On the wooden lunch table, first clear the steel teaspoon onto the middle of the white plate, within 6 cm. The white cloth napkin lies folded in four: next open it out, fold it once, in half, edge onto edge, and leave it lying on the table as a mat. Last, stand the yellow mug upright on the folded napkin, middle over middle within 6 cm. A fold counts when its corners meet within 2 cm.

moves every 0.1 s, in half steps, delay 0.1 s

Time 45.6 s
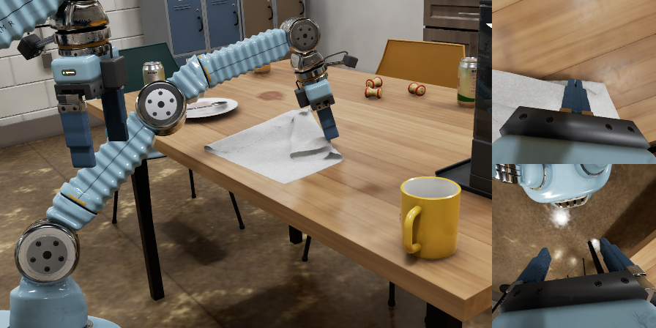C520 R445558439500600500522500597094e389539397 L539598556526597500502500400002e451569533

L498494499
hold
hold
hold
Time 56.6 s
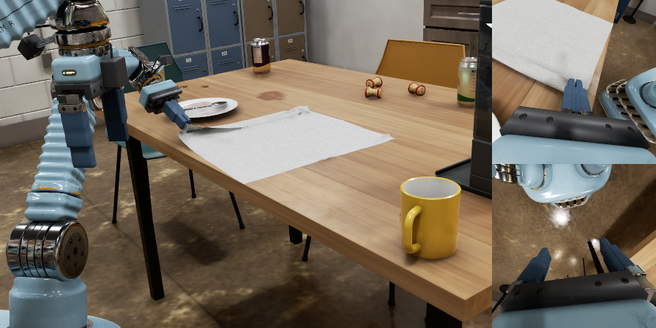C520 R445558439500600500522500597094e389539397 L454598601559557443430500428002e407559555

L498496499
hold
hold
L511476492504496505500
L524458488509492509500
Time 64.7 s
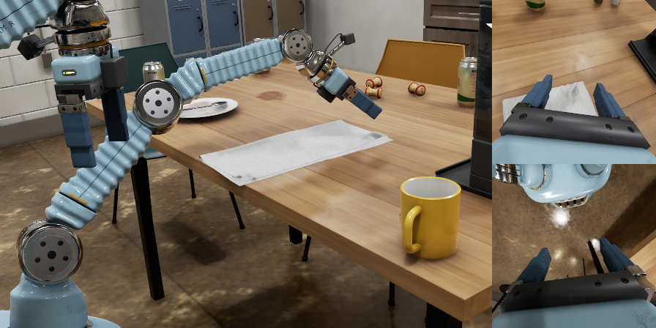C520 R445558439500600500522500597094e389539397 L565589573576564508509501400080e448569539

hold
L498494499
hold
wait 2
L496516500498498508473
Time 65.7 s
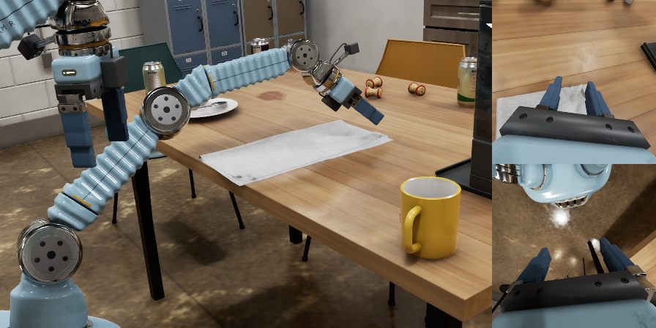C520 R445558439500600500522500597094e389539397 L566597575572569511515500401039e451573539

L504530505499498506500
L507520504
L510520503
L505510503
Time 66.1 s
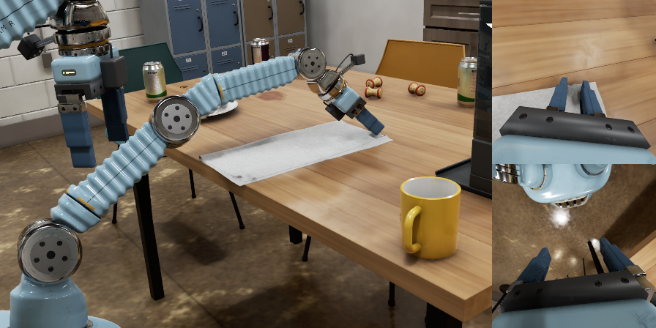C520 R445558439500600500522500597094e389539397 L568604576568572511516500401027e456579539

hold
hold
L498500499500500500490
L498500499500500500490
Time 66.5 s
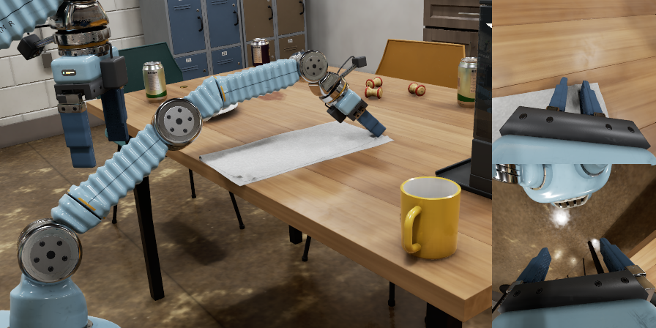C520 R445558439500600500522500597094e389539397 L568604577569572511516500401019e456579539

L498498499500500500491
L498498499500502500492
L498500499500502500495
L498500499500500500500
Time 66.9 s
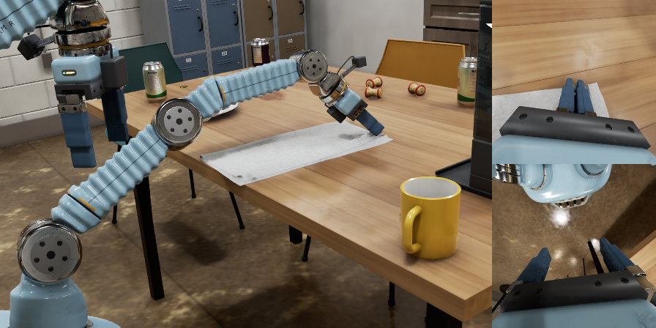C520 R445558439500600500522500597094e389539397 L568604577569572511515500401002e456579539

hold
hold
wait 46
Le508500489
hold
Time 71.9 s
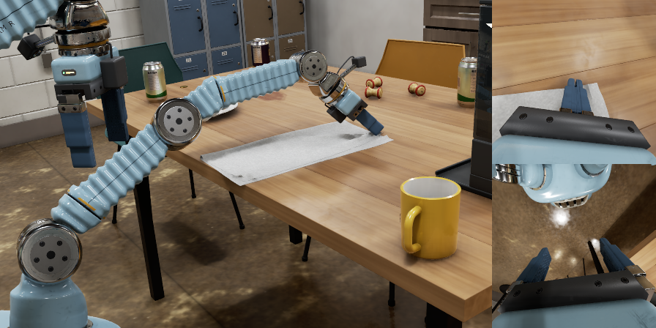C520 R445558439500600500522500597094e389539397 L568604577569572511516500401002e456579539

Le511498479
hold
L499500497e513500480
Le513502480
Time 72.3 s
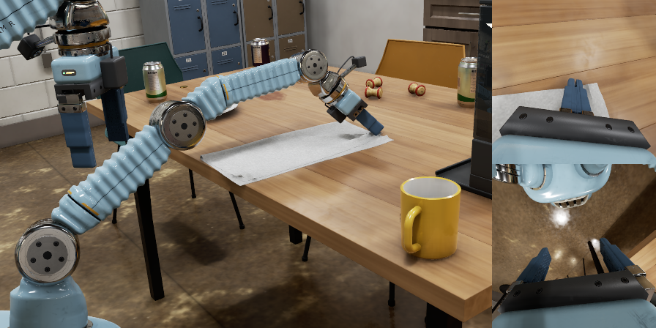C520 R445558439500600500522500597094e390540397 L568604577569572511516500401002e457578536

hold
Le514504482
hold
Le516508479
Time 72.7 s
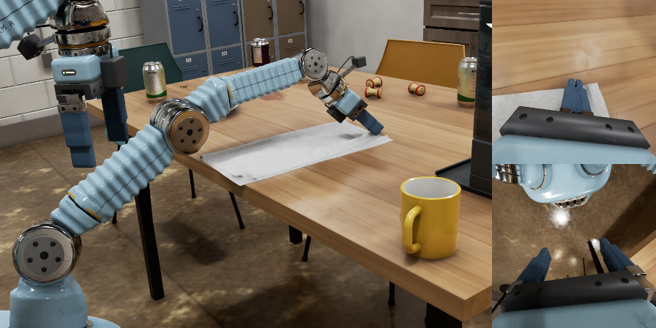C520 R445558439500600500522500597094e389539397 L568604577569572511516500401002e460578532

Le516510481
L499496497
L500484496
L504470493
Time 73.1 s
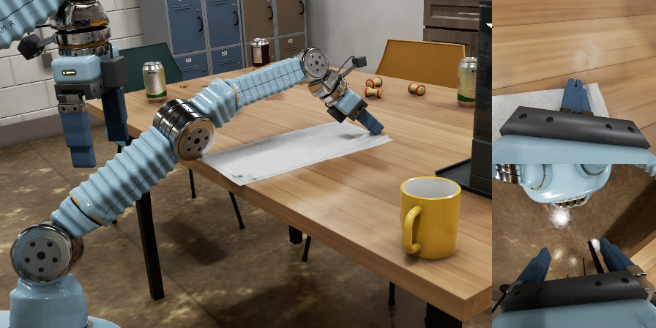C520 R445558439500600500522500597094e390540397 L568604577569572511516500401002e461580530

L505462487
L504466484e516552531
L502478488e509540521
hold
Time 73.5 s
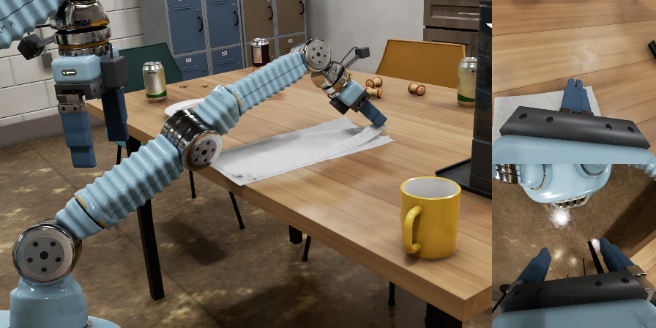C520 R445558439500600500522500597094e389539397 L570598575569572511516500401002e464586533

L497494496
hold
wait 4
L498496499e503516508
L500496500501500498500e503508504
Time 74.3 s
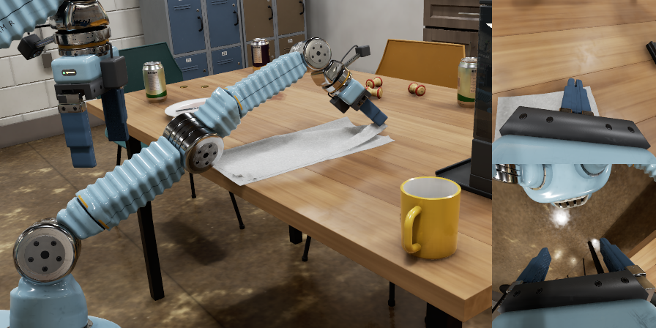C520 R445558439500600500522500597094e389539397 L570598574569572511516500401002e464589535

L503496504500500496500e497488492
L503494504501500494500e491464477
L501496503501500494500e488452471
L496502498e483450468
